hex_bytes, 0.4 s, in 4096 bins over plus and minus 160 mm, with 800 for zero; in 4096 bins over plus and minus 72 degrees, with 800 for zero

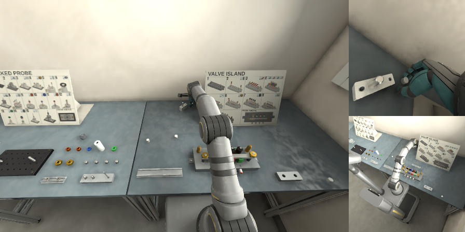R 114 537 672, 0 100 0, 24 0 97, 29, tips 13 19 104, 18 60 105, 3 62 105. Base. Camera 550, 0 70 72, 100 0 0

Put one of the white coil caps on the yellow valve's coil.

800800800800800800C488048437F48007BB7F57FD7DC800800800800
